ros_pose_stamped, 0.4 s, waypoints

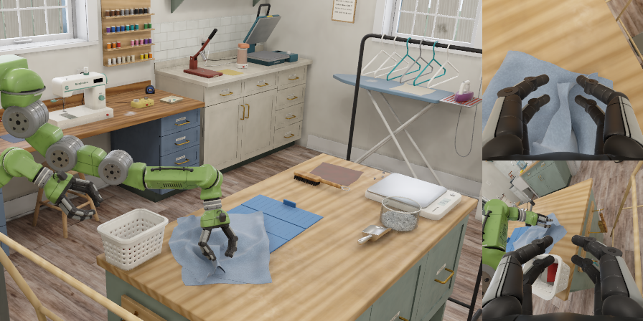R 446 181 1177, 66 53 -53, 28 -83 -48, 28, tips 19 -22 146, 18 22 147, -18 22 147, -18 -22 147. L 678 494 979, 40 -18 -90, -47 -88 -4, 41, tips 19 28 146, 18 -29 146, -18 -29 146, -18 29 146. Camera 1706 -711 1924, -58 73 -36, 77 64 5
right_pose: {position: {x: 0.4456, y: 0.1808, z: 1.1773}, orientation: {x: -0.875, y: -0.033, z: -0.385, w: 0.290}}
right_gripper: {position: 0.0279}
right_thumb: {thumb_x: 0.0186, thumb_y: -0.0219, thumb_z: 0.1463}
right_index: {index_x: 0.0184, index_y: 0.0220, index_z: 0.1465}
right_middle: {middle_x: -0.0184, middle_y: 0.0222, middle_z: 0.1465}
right_ring: {ring_x: -0.0184, ring_y: -0.0222, ring_z: 0.1465}
left_pose: {position: {x: 0.6776, y: 0.4941, z: 0.9787}, orientation: {x: 0.944, y: -0.239, z: 0.223, w: 0.037}}
left_gripper: {position: 0.0415}
left_thumb: {thumb_x: 0.0187, thumb_y: 0.0284, thumb_z: 0.1462}
left_index: {index_x: 0.0184, index_y: -0.0290, index_z: 0.1465}
left_middle: {middle_x: -0.0184, middle_y: -0.0288, middle_z: 0.1461}
left_ring: {ring_x: -0.0184, ring_y: 0.0291, ring_z: 0.1462}

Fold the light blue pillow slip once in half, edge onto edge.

right_pose: {position: {x: 0.4452, y: 0.1804, z: 1.1776}, orientation: {x: -0.875, y: -0.033, z: -0.385, w: 0.291}}
right_gripper: {position: 0.0283}
right_thumb: {thumb_x: 0.0186, thumb_y: -0.0218, thumb_z: 0.1463}
right_index: {index_x: 0.0184, index_y: 0.0219, index_z: 0.1466}
right_middle: {middle_x: -0.0184, middle_y: 0.0221, middle_z: 0.1466}
right_ring: {ring_x: -0.0184, ring_y: -0.0221, ring_z: 0.1466}
left_pose: {position: {x: 0.6773, y: 0.4947, z: 0.9501}, orientation: {x: 0.944, y: -0.240, z: 0.222, w: 0.040}}
left_gripper: {position: 0.0419}
left_thumb: {thumb_x: 0.0187, thumb_y: 0.0286, thumb_z: 0.1461}
left_index: {index_x: 0.0184, index_y: -0.0294, index_z: 0.1464}
left_middle: {middle_x: -0.0184, middle_y: -0.0291, middle_z: 0.1460}
left_ring: {ring_x: -0.0184, ring_y: 0.0294, ring_z: 0.1461}
